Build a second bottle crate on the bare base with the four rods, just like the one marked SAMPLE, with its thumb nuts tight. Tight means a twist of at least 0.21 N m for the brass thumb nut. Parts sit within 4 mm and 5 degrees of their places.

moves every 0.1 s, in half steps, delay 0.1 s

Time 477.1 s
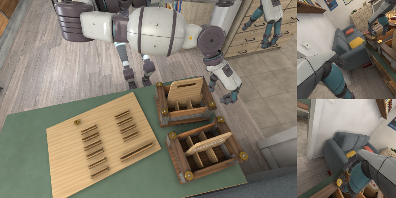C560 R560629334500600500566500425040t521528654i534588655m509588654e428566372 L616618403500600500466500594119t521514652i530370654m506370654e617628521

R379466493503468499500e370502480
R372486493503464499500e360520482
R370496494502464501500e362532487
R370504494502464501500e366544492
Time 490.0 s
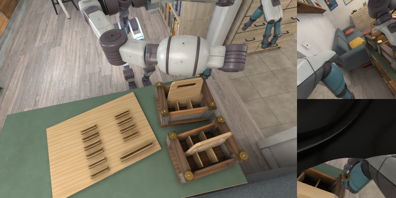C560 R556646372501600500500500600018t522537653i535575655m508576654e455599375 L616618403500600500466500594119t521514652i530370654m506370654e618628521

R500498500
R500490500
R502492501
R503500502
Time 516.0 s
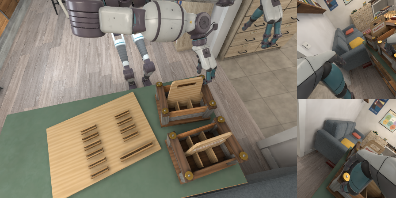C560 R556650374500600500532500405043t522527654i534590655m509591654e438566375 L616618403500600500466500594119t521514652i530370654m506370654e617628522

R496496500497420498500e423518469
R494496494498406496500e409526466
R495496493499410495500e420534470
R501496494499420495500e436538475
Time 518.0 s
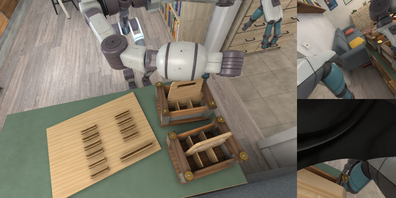C560 R556649373503600505489495599024t523533654i534577654m509578654e455604374 L616618403500600500466500594119t521514652i530370654m506370654e618628521

R501504498490506506500t500518495i499497498m500497497
R498504496494548503500t503531490i498491496m499492495e452496472
R497500498499572502500t503530489i498488495m499490495
R496498502503578499500t505530489i498484495m499486495
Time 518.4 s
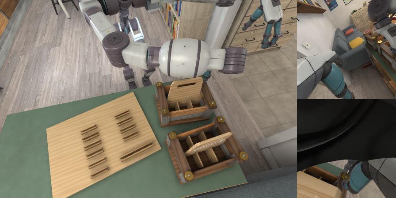C560 R556650372500600499503501600019t521538652i533577653m508577653e457602375 L616618403500600500466500594119t521514652i530370654m506370654e618628521

R497496505504578498500
R497496505504578498500
R497496505504578498500e404492470
R498496508505578496500
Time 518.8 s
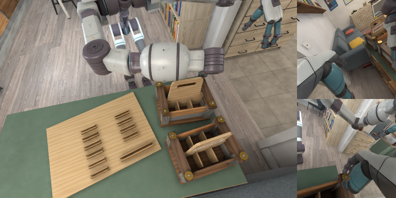C560 R556650373500600501557500582017t520538652i534575653m508576653e437604367 L616618403500600500466500594119t521514652i530370654m506370654e618628521

R498496508505578496500e413464482
R498496508502574497500e427444490
R498498508501570498500e441430498
R498498508501568498500t508529489e460422505
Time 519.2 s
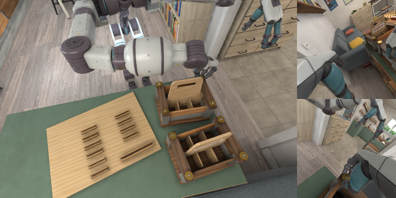C560 R556650373501600501593498538017t519538652i534575653m508576653e421595363 L616618403500600500466500594119t521514652i530370654m506370654e618628521

R497498505501564498500e479412513
R498498503500560500500
R498498503500558500500
R501498503500558500500
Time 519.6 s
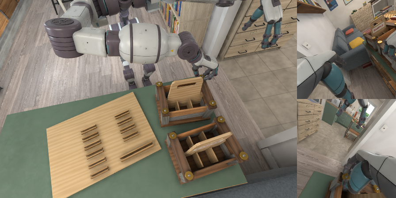C560 R556650373502600501600498492017t521539652i534576654m507576653e416577366 L616618403500600500466500594119t521514652i530370654m506370654e618628521

R502498501498562499500e525442524
R503496499498564499500e525484510
R504496500498568499500
R504496500497574498500e549496512
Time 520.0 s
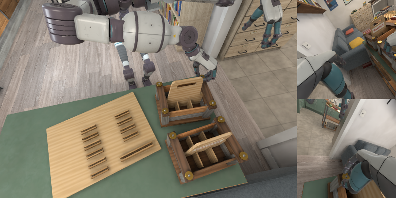C560 R556650373503600500585498448017t523539652i534576654m507575653e420567370 L616618403500600500466500594119t521514652i530370654m506370654e617628521

R503494502496578500500t502516495i498491497m500493497e560508512
R502494501498580503500t500502500i500499500m500499500
R501496503500566504500t500499500i500501500m500501500
R502498504501534505500m500501500
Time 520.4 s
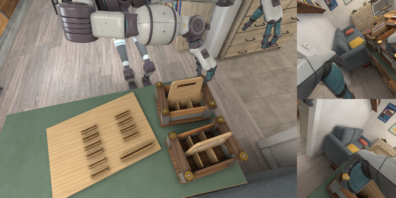C560 R556650373502600499543498410019t522537653i535577654m507576654e431568372 L616618403500600500466500594119t521514652i530370654m506370654e617628521

R502500504502510504500t500500499i500501499m500501499
Rt500499500i500501500
Rt500496500i500504500m500503500
Rt500492501i499510501m501509501
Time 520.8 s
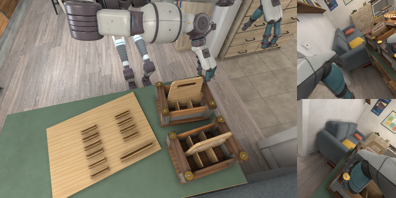C560 R556650373500600500535500406022t522536652i535579654m507579653e437567374 L616618403500600500466500594119t521514652i530370654m506370654e618628521

Ri499511500m502511501
Rt499495501i499506500m502509500
R498500499500494500500m501503500
R498498499500462500500m500499500e461502487
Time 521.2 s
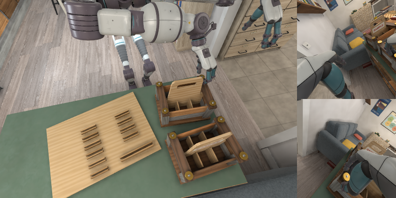C560 R556650374500600500536500407040t522529653i534589654m509590654e437567374 L616618403500600500466500594119t521514652i530370654m506370654e618628521

R497496501498424499500t500499500
R495494497498410496500e417528468
R495496493497412494500
R500498493499420495500e440538477
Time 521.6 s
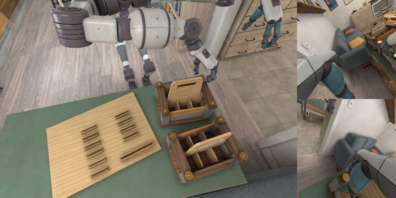C560 R556649373500600498578498438040t521528653i534589654m509588654e425570369 L616618403500600500466500594119t521514652i530370654m506370654e618628522

R503502495499430497500
R505500496501436498500
R501500498503440499500
R498502499505440499500
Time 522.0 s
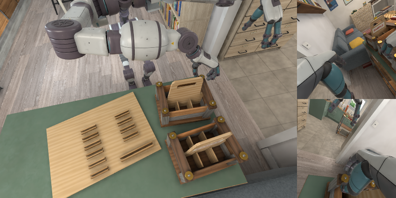C560 R556649373503600497599497486041t521528653i534589654m509588654e416579365 L616618403500600500466500594119t521514652i530370654m506370654e618628521

R499502502505436499500e501616482
R498504503503432499500
R499506502503428499500
R501500503501422498500
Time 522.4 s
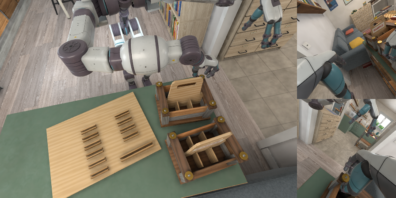C560 R556649373504600500594496534041t521528653i534589654m509588654e417599362 L616618403500600500466500594119t521514652i530370654m506370654e618628521

R500500504501414498500
R502502504501408498500t500501500m500499500e593536524
R503502502502404501500t500505500i500496500m500496500
R503502502499400502500t500508500i500493500m500492500e627494544
